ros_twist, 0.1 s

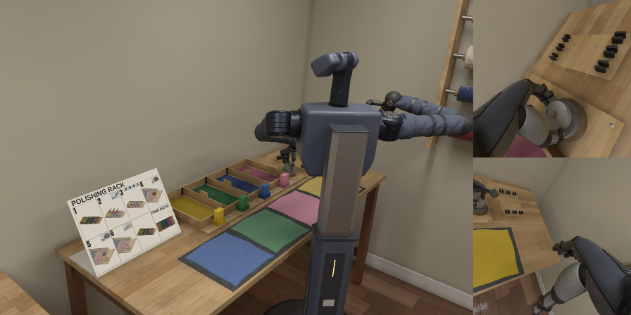R 420 -320 357, 0 0 -100, 100 0 0, 96, tips 15 -12 123, 21 106 124, 4 106 125, -13 107 122, -28 104 102. L 673 47 63, 0 0 -100, -94 -33 0, 48, tips 16 -15 124, 24 -78 126, 6 -78 125, -10 -43 56, -22 -42 51. Base. Camera -1543 493 1009, 92 -6 -38, -5 -100 4

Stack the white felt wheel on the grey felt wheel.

right_twist: {linear: {x: 0.000, y: 0.000, z: 0.000}, angular: {x: 0.00, y: 0.00, z: 0.00}}
right_gripper: {position: 0.096}
right_thumb: {thumb_x: 0.000, thumb_y: 0.000, thumb_z: 0.000}
right_index: {index_x: 0.000, index_y: 0.000, index_z: 0.000}
right_middle: {middle_x: 0.000, middle_y: 0.000, middle_z: 0.000}
right_ring: {ring_x: 0.000, ring_y: 0.000, ring_z: 0.000}
right_little: {little_x: 0.000, little_y: 0.000, little_z: 0.000}
left_twist: {linear: {x: 0.000, y: 0.000, z: 0.000}, angular: {x: 0.00, y: 0.00, z: 0.00}}
left_gripper: {position: 0.052}
left_thumb: {thumb_x: 0.001, thumb_y: 0.040, thumb_z: 0.001}
left_index: {index_x: 0.003, index_y: -0.038, index_z: -0.001}
left_middle: {middle_x: 0.000, middle_y: -0.037, middle_z: 0.001}
left_ring: {ring_x: 0.000, ring_y: 0.000, ring_z: 0.000}
left_little: {little_x: 0.000, little_y: 0.000, little_z: 0.000}
cmd_vel: {linear: {x: 0.000, y: 0.000}, angular: {z: 0.00}}
